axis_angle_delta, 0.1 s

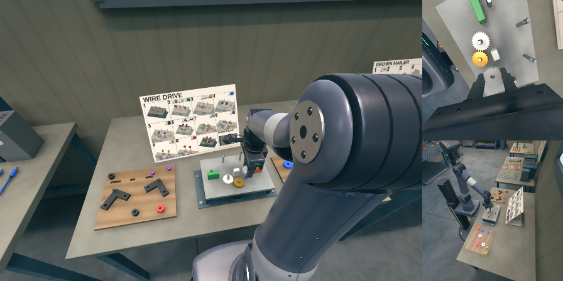R 373 -56 132, 0 0 -100, 100 -9 0, 38. Base. Head -10 46. Camera 20 140 677, 69 -12 -72, -17 -99 0

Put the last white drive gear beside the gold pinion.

position: 0.0 -0.2 0.0; gripper: 2.8
base: 0.0 0.0 0.0
